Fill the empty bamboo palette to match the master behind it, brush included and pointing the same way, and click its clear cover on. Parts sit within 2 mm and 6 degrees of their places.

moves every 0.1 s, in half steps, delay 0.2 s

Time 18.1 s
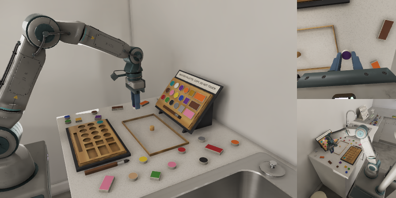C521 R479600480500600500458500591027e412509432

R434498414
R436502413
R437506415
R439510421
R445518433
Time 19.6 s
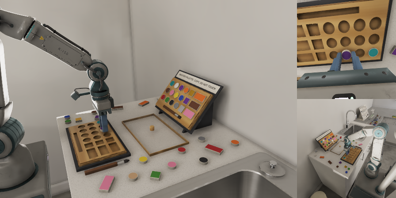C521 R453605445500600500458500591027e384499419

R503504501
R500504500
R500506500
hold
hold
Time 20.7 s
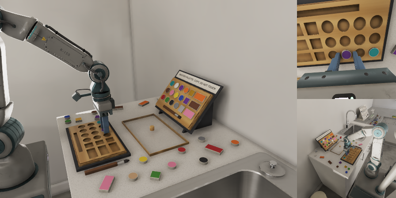C521 R454607445500600500458500591035e385499420

hold
R502488503
R507478510
R521472527
R533472545502498499500
R547474565501494497500
R553476578502494496500
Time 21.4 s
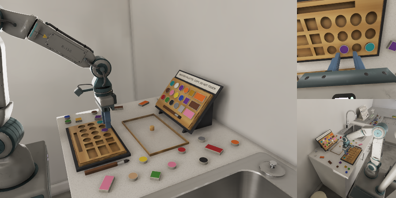C521 R459601452500600501458500591035e387500420

R558484586502494496500
R561490589502494496504
R561496589502492496500
R561498589504492495500
R559500590504492495500
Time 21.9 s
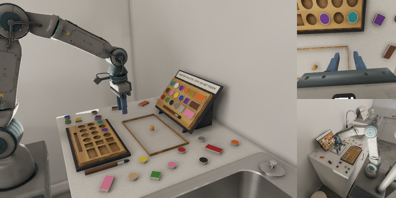C521 R472598472503600502453500588039e403504427

R559502590504492495500
R561502589504494495500
R561502589504494495500
R562504591504492495500
R563506593504492495500
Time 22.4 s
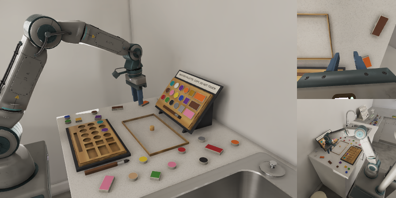C521 R488598496506600505447499585039e419514439

R560510592504494495500
R558514589504494495500
R557518587502494496500
R555522584502494496500
R547526572
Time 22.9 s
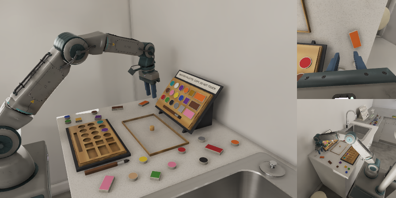C521 R504601522509599508441499581039e434533456

R538526556
R526524535
R512522518
R504512507
hold
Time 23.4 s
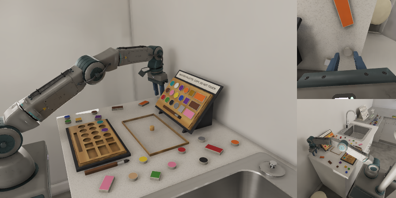C521 R511607533510599508441499580039e441553468

hold
hold
hold
hold
hold
hold
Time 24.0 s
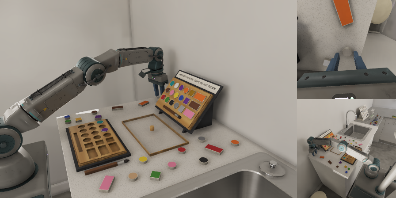C521 R511608533510599508441499580039e441553468

hold
R500506500
R499512503
R501514504
R499510503
R498506501
hold
R500500500
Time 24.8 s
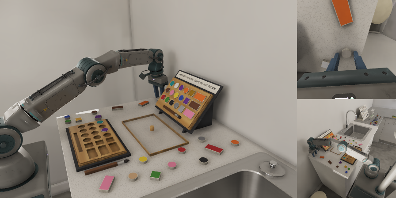C521 R511610534510599508441499580039e441554469

hold
R500500500500500500497
R500500500
R500500500500500500497
hold
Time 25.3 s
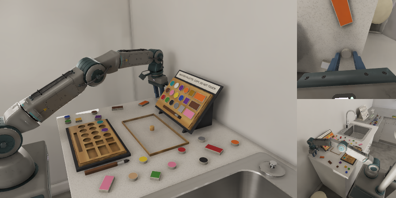C521 R511610534510599509441499580036e441554469

R500500500500500500497
hold
R500500500500500500497
hold
R499500498500500500497
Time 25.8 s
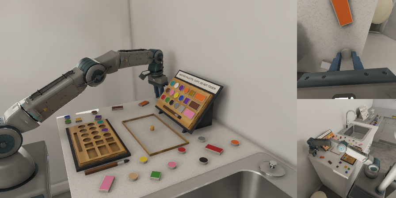C521 R511610534510599508441499580028e441554469

hold
hold
R500500500500500500497
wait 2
R498490497
R493480490
R482472474
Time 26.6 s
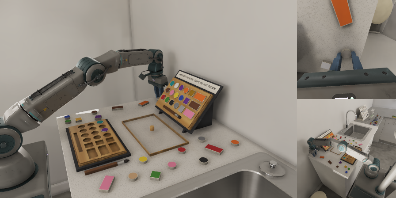C521 R511610534510599508441499580027e441553468

R469472458
R453470442
R443470430e457398426
R435474423
R437480422
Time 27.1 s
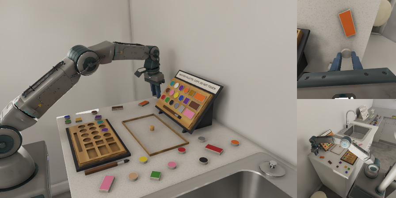C521 R504604524511599509441499580027e434532456

R437486422
R439488421
R439488418
R438490419
R438494419
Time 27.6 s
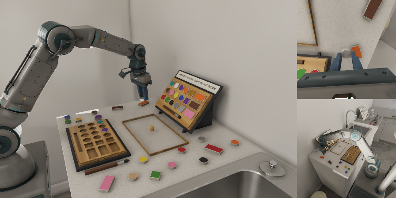C521 R486599501511599509441499580027e418513439

R438496419
R438498419
R435500419
R437502417
R439502418
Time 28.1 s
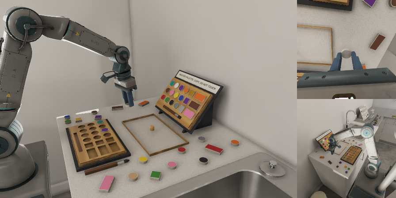C521 R470598479511599509441499580027e399503427

R440506420
R443512423
R449518433
R458520446
R472520466
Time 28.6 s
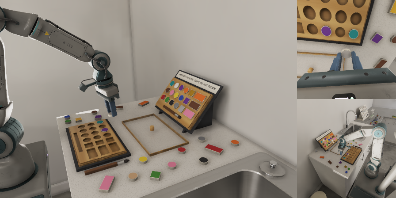C521 R455600459511599509441499580027e380499420

R485518481
R493516493
R496510498
R497506499
R500504500
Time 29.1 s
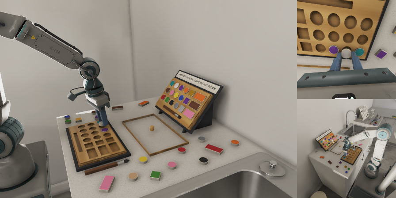C521 R450605454510599509441499580027e377499419

hold
hold
hold
R497502499
R498504501
R498504501
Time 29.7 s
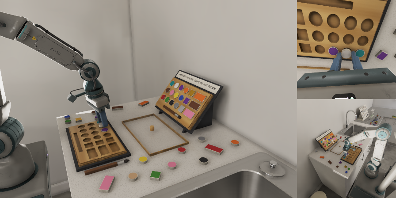C521 R450605454510599508441499580027e378499419

hold
R499504498
hold
hold
R500506500
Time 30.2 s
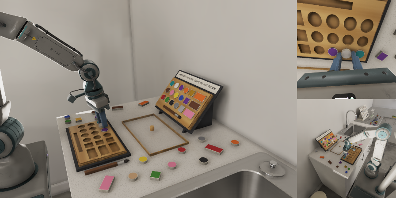C521 R450606454511599508441500580027e378499419

hold
hold
R500506500
hold
hold
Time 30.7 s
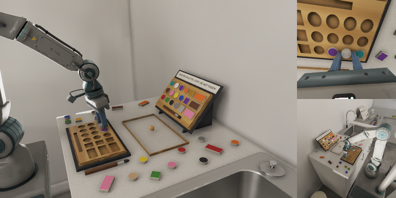C521 R450606454511599508441500580027e378499419

hold
hold
hold
R501504502
hold
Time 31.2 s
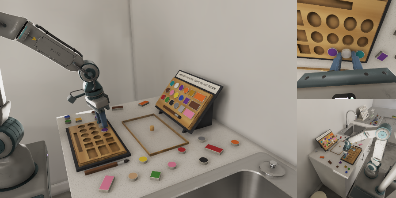C521 R450606454510599509441499580027e378499419

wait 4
R501502502
hold
hold
hold
R502500503
hold
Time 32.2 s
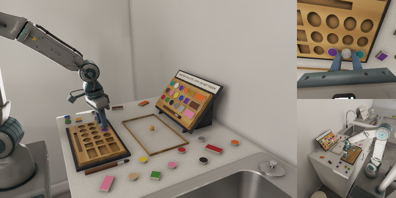C521 R450606454510599509440499580027e378499419

hold
R501502502
R501504502
R500506500
hold
R500508500
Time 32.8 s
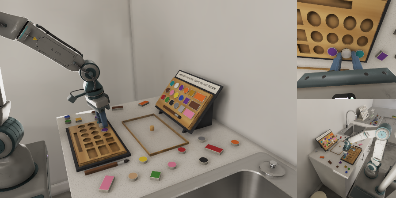C521 R450606454510599509441499580027e378499419

hold
hold
hold
R501504502
R500504500500500500507
R500502500
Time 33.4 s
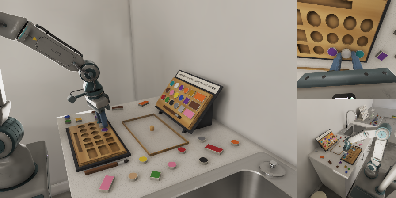C521 R450606454510599509441499580027e378499419

hold
R501504502497500499500
hold
hold
hold
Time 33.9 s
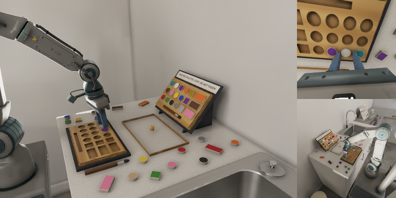C521 R450606454510599508440499580032e378499419

hold
R501494502
R503480505
R506460515502504496500
R509446530503508493500
R520442554503512491500
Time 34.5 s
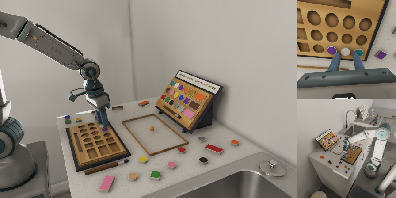C521 R451602456511599509441500581034e376499419

R532446575502516489500
R544458589503518486504
R548470596504520485500
R555480595506520484500
R559488593506522484500
